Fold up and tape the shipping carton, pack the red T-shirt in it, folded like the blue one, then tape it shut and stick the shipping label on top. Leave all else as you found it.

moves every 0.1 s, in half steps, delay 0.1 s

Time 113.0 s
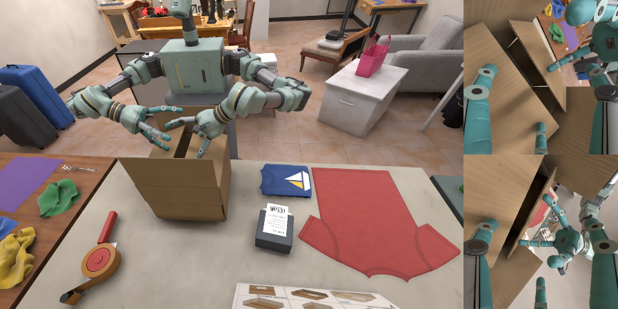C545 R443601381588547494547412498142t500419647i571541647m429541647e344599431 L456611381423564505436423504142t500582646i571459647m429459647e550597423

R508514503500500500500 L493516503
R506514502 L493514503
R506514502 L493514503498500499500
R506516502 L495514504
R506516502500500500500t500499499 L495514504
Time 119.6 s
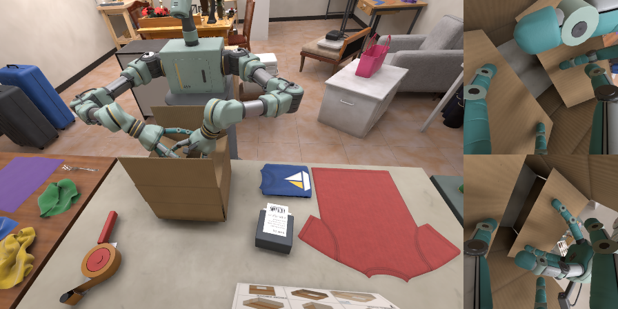C545 R446625381575566495566425497142t500418647i571541647m429541647e348600429 L455634382448585504415448506142t500582646i571459646m429459646e543595419

R501482503499500494500 L496482502500500510500
R502474501498500492500 L496476502501500513500
R502466501499500487500 L496468502500500517500i501499500
R501460503500500486500 L496460502501500520500
R499456504498500484500 L498456503501500523500
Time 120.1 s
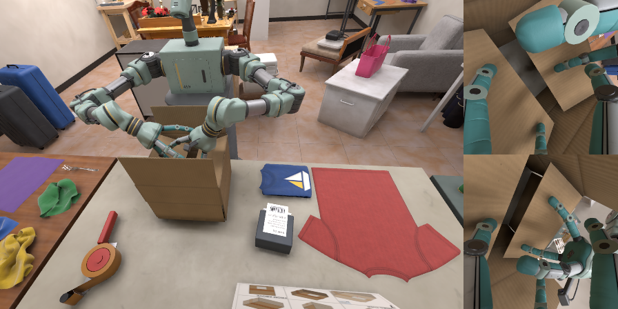C545 R446619381580560495560420497142t500418647i571541647m429541647e347601429 L454629381440580504420440505142t500582646i571459647m429459646e545597420

R498454503498500484500 L501452503502500526500m499499500
R495452504498500482500 L503452502502500526500
R491452503500500483500 L506452502502500526500
R488452504498500484500 L509454501501500520500i499500500
R488452504498500489500 L509454501502500516500
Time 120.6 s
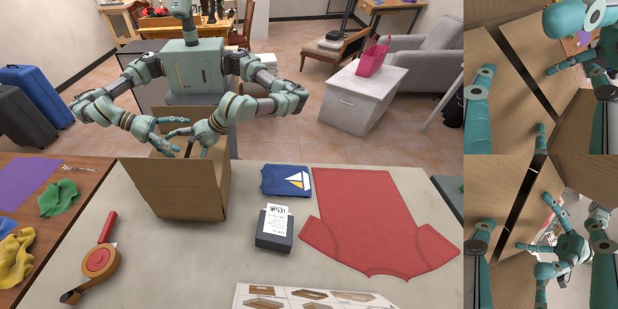C545 R446610381586551495551414497142t500417646i571541647m429541647e345601430 L454620381428569505431428504142t500582646i572458647m428458646e548599422

R487454505498500492500 L511454502500500510500i499501500m501501500
R487454505 L512456503500500507500
R485460504501500496500t500500499 L515460503500500507500
R485466504t500502501 L513466502
R488474504499500497500 L511474502i501500500
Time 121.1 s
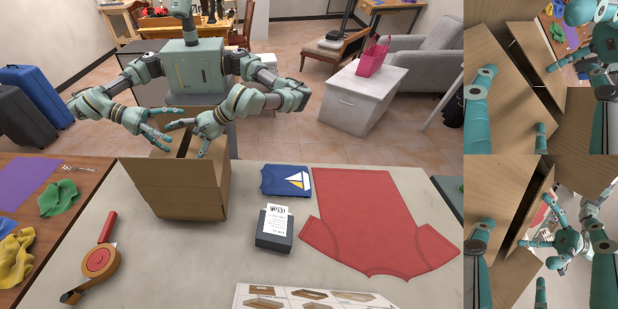C545 R443601381588547494547412498142t500416645i571541647m429541647e343599431 L456611381423564505437423504142t500582646i570459647m429459646e550598423

R491482503 L506482502
R495488504
R498494503
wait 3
R501498503
R502500501 L498500503
R503502502 L497502505
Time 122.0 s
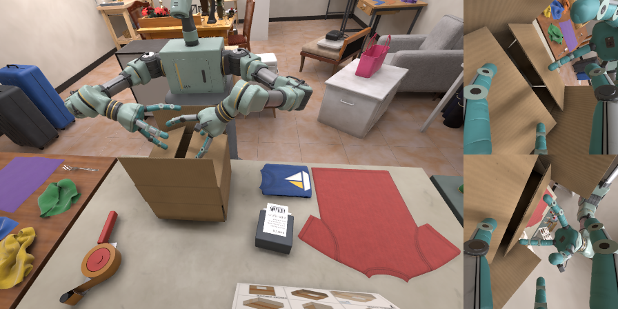C545 R441599382589546494546411498142t500418647i571541647m429541647e343598432 L458608381423563505437422504142t500582646i571459647m429459646e551596424

R506504502 L495504504
R506506502501500503500 L495506504
R508508503 L493508503499500497500
R508508503501500503500 L493510503
R508510503501500503500 L492510504501500496500
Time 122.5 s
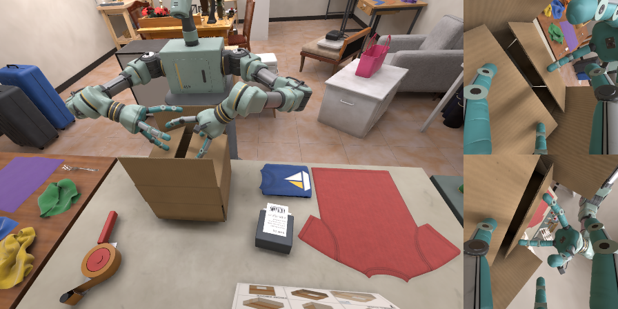C545 R443600381588547494547412498142t500418647i571541647m429541647e343598431 L457610381423564505437423504142t500582646i571459647m429459646e551597424

R506510502 L493510503
R505510503501500503500 L493510503499500497500
R505512503 L493510503499500497500
R505512503501500503500 L495512504499500497500
R506512502 L495512504499500497500i499500500
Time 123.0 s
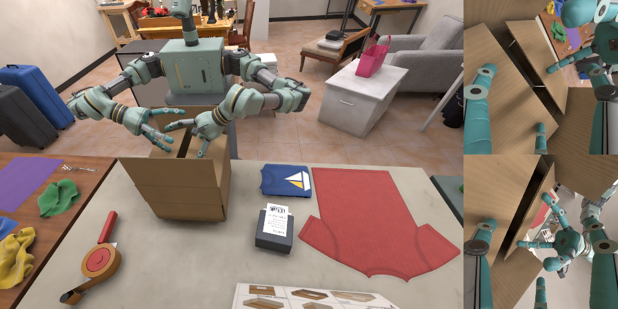C545 R444603381587549495549413497142t500418647i571541647m429541647e344599431 L455613381425566505435424504142t500582646i571459647m429459646e550597423

R506510502499500504500 L495510504499500497500
R506512502 L495510504499500497500i499499500
R505510503 L495510504499500497500
R505512503499500502500t500500499 L495512504499500497500
R503512502 L495512504499500497500
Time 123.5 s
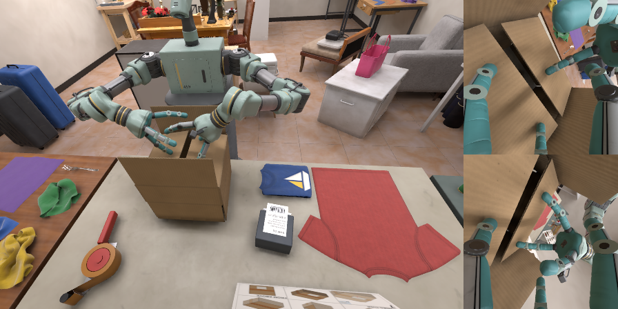C545 R445606381586551495551414498142t500418647i571541647m429541647e345599430 L455615382426567505433426504142t500582646i571459647m429459646e549598423

R504512501501500503500 L496512502501500496500
R506512502501500503500 L496512502501500496500
R506512502499500504500t500499500 L496510502499500494500
R505512503499500504500 L496510502
R503510502499500504500t500499500 L496510502499500494500
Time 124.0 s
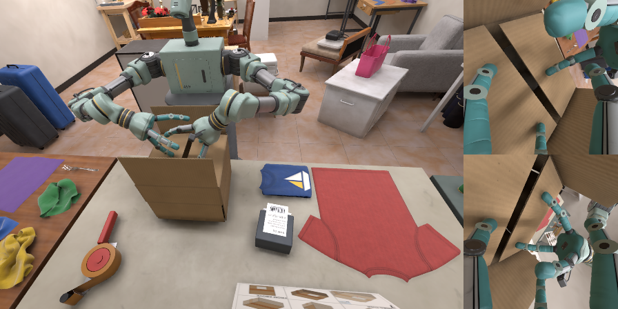C545 R446609381585553495553415498142t500418646i571541647m429541647e346600430 L454618382428569505431428505142t500582646i571459647m429459646e548598422

R503510502499500504500 L496512502
R504510501501500506500 L498512503499500494500
R504512501 L498512503499500494500
R503512502501500506500 L498510503500500493500m501500501
R503512502t500498500 L498510503
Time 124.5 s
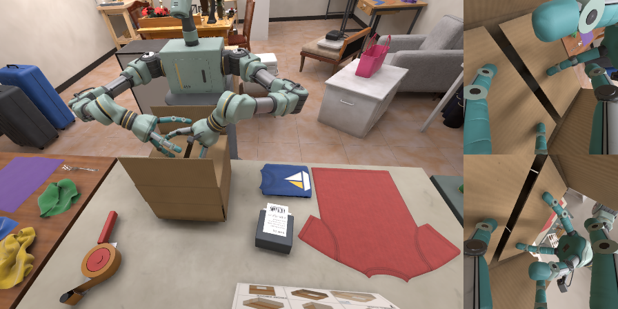C545 R447612381583556495556417497142t500419646i571541647m429541647e347599429 L453622382431572504428431505142t500582646i571459647m429459646e547598421

R502512504499500504500 L499510502501500496500
R502512504499500504500 L499512502499500494500
R502514504501500506500 L499512502499500494500i500499500
R502512504501500506500 L498512503499500494500
R501512503501500506500 L498512503499500494500m501499500
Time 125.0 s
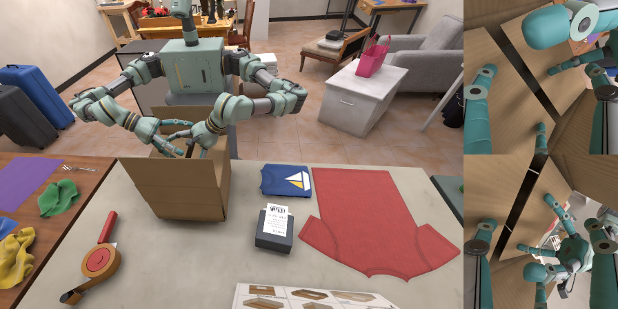C545 R447615381581559495559419497142t500418647i571541647m429541647e348599429 L453624382434575504425434505142t500582646i571459647m429460647e546598421

R501512503499500504500t500498499 L499512502499500494500
R501512503499500504500 L499512502499500494500
R501512503501500506500 L499512502499500494500m501499499
R501512503501500506500 L501512503499500494500
R501512503501500506500 L501512503499500494500i501499499
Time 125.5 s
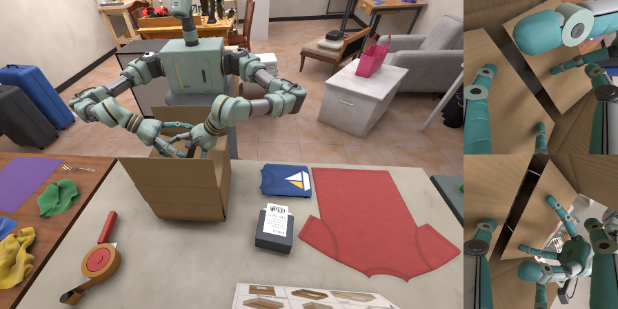C545 R448618381578563495563422497142t500419647i571541647m429541647e349598428 L453627382438578504422437505142t500582646i571459647m430459646e545597420

R501512503501502506500 L501512503500500493500
R501512503499500504500 L501512503m500498500
R501512503499500504500t500497499 L502512501499500494500
R499512502501500506500t500497499 L503512502499500494500
R499512502501500506500t500497499 L503512502499500494500m499499500
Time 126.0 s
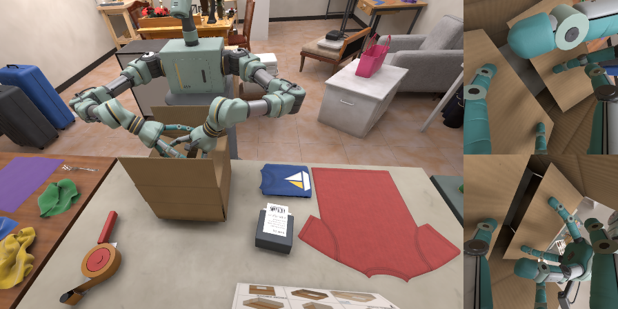C545 R447621381575566495566425497142t500418647i571541647m429541647e349598428 L454630382441581504419441505142t500582646i571459646m430459646e545597420

R499512502501500506500t500498498 L503510502499500494500
R498512503499500504500 L503512502499500494500m499498500
R498512503498500506500 L503512502500500493500i500499500
R498514503498500506500 L504512501500500493500
R496514502501500506500t500497499 L504510501499500494500m499498499
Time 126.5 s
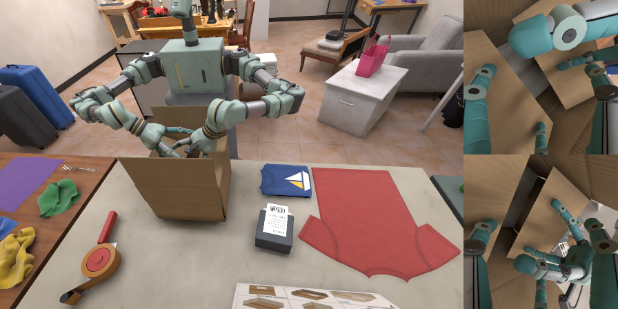C545 R447624381572569495569428497142t500419646i571541647m429541647e350597427 L455633381445583504417445506142t500582646i571459646m429459647e544596419

R496514502501500506500t500496499 L504510501499500494500
R496512502501500506500 L506512502499500494500i500499500
R496512502500500507500 L506512502499500494500m499497499
R496512502500500507500 L506512502499500494500i501499500
R496512502500500507500t500496499 L505510503499500494500
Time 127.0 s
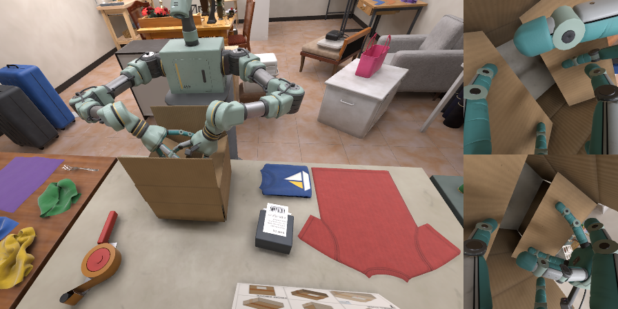C545 R446628381569572496572431496142t500419646i571541647m429541647e351597427 L456636381448586503415448506142t500582646i571459647m429460647e544596419

R496512502500500507500 L505508503499500494500
R496512502500500507500 L506508502499500494500
R496512502500500507500 L506510502499500494500
R495512504500500507500 L508510503499500494500
R495512504502500508500 L508508503499500494500m499497499
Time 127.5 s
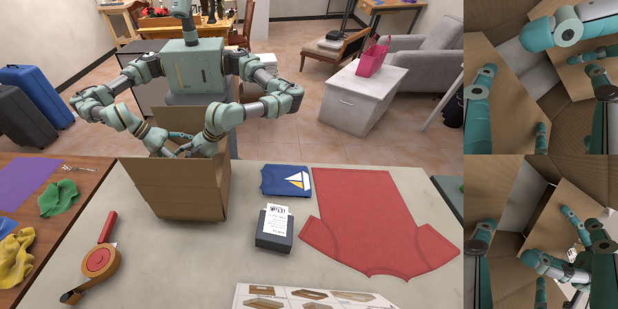C545 R445630381565576496576435496142t500418647i571541647m429541647e351596427 L457638381452587503413452506142t500582646i571460647m429459647e543596419

R495512504500500510500 L508508503499502494500i501498499
R496510502 L509508501499500494500
R494510501500500507500 L509508501499500494500
R493510503500500507500 L509506501499500494500
R495510504500500507500 L507506500501500496500m499496498
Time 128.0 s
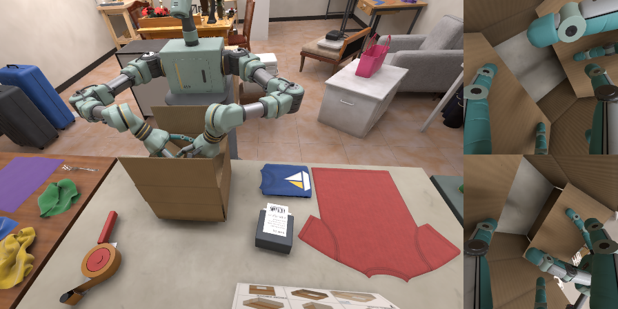C545 R444633381561579496579439496142t500418647i571541647m429541647e352595426 L459640381455589503411455506142t500582646i571460647m429460647e543596419

R495506504 L506504502501500496500
R498504503499500504500t500496498 L504502501i501497499
hold
hold
R498498503 L501498503m499497500
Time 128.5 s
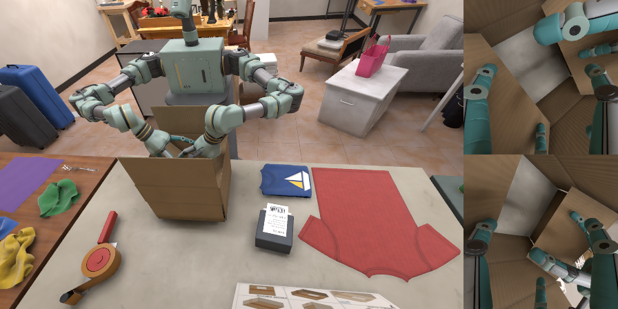C545 R444635381558582496581442496142t500418646i571541647m429541647e353594426 L460642381457590503410457506142t500582646i571459647m429458646e543595419

hold
hold
Li501498499
Lm499498499
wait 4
Lm499499499
hold
Rt500495499
Lm499499500
hold
Rt500496498
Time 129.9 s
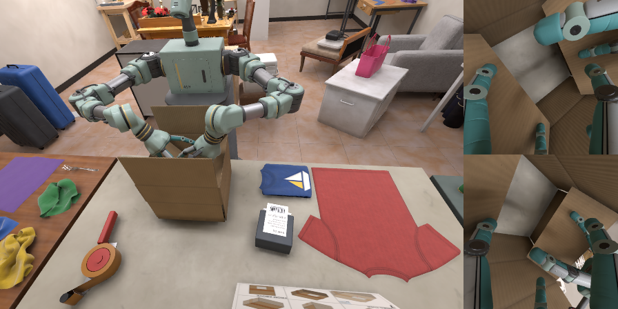C545 R444635381558581496581442496142t500417647i571541647m429541647e353594426 L460642381457590503410457506142t500582646i571459646m429458646e543595419

hold
hold
hold
Rt500497498
Lm500499499
Li501499499
hold
hold
Li500498500m500499500
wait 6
Lm501499500
hold
Lm501499501
Li500497500
R499496502
R501494503501500498500 L498496503
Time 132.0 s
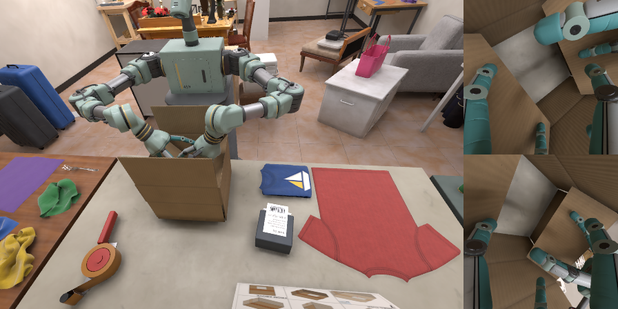C545 R444635381558581496581442496142t500418646i571541647m429541647e353594426 L460642381457590503410457506142t500582646i571459647m429459647e543595419

R503490502501500496500 L493492503501500503500
R504486501500500493500 L491488503501500506500i501498499
R506478502499500487500 L488482504500500510500m500499499
R509470501498500484500t500498500 L485476504499500512500m500500499
R509464501499500480500 L483470503500500514500
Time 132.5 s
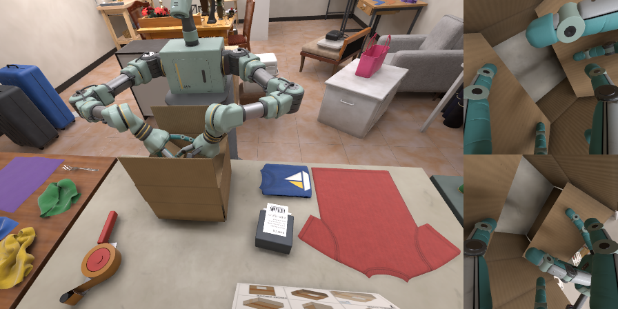C545 R445632381563577496577437496142t500417646i571541647m429541647e352595426 L458639381453588503412453506142t500582646i571459647m430459647e543596419

R511460502497500479500 L482464502502500516500i500498499
R508458503497500479500 L483462503502500518500m499500500
R508454503497500479500 L483460503502500518500
R504454501499500480500 L488458504502500518500
R503452502498500482500t500499500 L491456503501500520500i501499499
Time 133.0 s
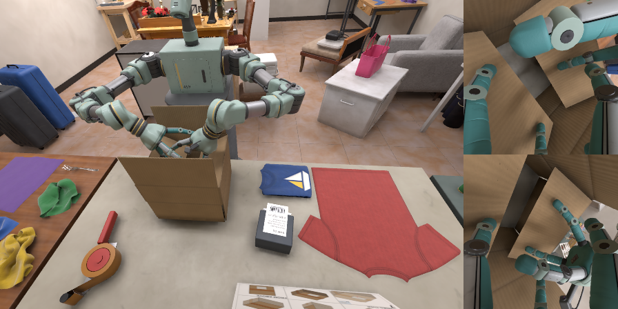C545 R447623381574567495567426497142t500417647i571541647m429541647e350598428 L454631381442582504419442506142t500582646i571458646m428459646e544597420

R499452502498500482500t500499500 L495454504501500520500
R498452503498500482500t500500499 L498454503501500520500
R493452503498500482500 L501452503501500520500i501500500
R491450503498500482500 L503452502501500520500
R488452504500500483500 L506452502502500518500
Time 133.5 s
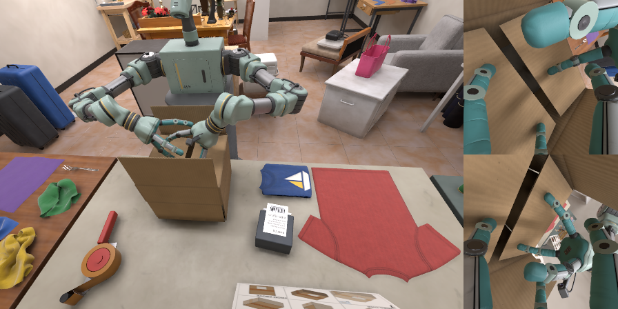C545 R447612381582556494556417497142t500417646i571541647m429541647e347599429 L453621382431572505428431505142t500582646i572458646m428459647e547598421

R488452504498500484500t500500501 L508456503502500516500i499501501
R488458504499500487500t500501501 L508460503502500511500
R488464504 L508466503502500508500
R491472503499500494500 L508472503500500507500
R492478504 L506480502
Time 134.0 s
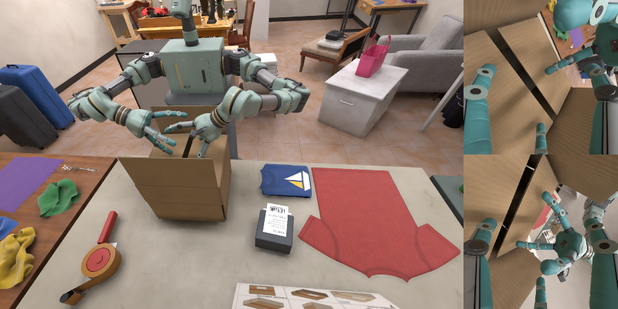C545 R444604381587549494549413498142t500418647i571541647m429541647e345599431 L455614381425566505434425504142t500582646i571458647m428459647e549597423

R495486504 L503488502
hold
hold
L501496503
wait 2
R498496503t500508500i493496500m507496500 L501496503t500491500i493504500m507504500
R495492504500498500500t500512500i490494500m511494500 L503492502500498500500t500487500i489507500m511506500
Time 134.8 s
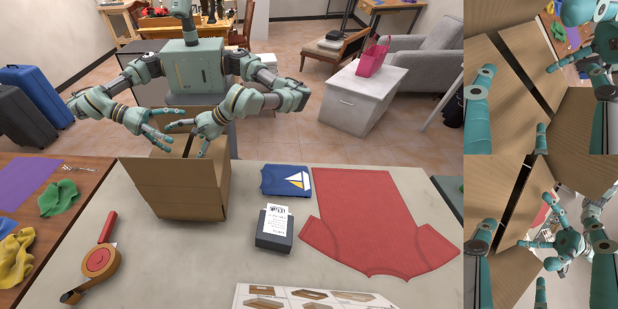C545 R444603381587549494549413498142t500418647i571541647m429541647e344598431 L456612381424565505435424505142t500582646i571458647m428459647e550597423

R491486503499496502500t500511499i491495499 L508486503503496499500t500488500m510505500
R485480504497496501500t500508499i492495499m508495499 L512480501t500492500i491505499m509505499
R481474504496494502500t500506499i491495499m509495499 L516474501504494498500t500494500i491506500m510505500
R475468505495492504500t500505500i490494500m509495500 L522470500504492498500t500495500i490506500m510506500
R469462506494490505500t500505500i490494500m510494500 L526464501504490498500t500495500i490506500m510506500
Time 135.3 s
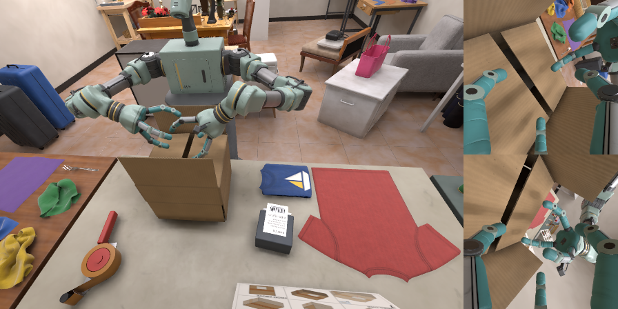C545 R442600381587549496549413500116t500433646i557533647m443533647e344597431 L457610381424565504435424502115t500566647i556467647m444467647e551596424

R464456507493490507500t500507500i489494500m511494500 L529460500505488496500t500494500i490506500m510506500
R460452509490488508500t500508500i490494500m510494500 L532454500505486496500t500492500i490506500m510506500
R460450509490486508500t500508500i490494500m510494500 L533450498508484496500t500492500i490506500m510506500
R462450510489482509500t500508500i496497500m504497500 L531450497508482496500t500491500i496502500m504503500
R463452511488480511500t500508500i496498500m504498500 L528450495511480495500t500491500i496502500m504502500
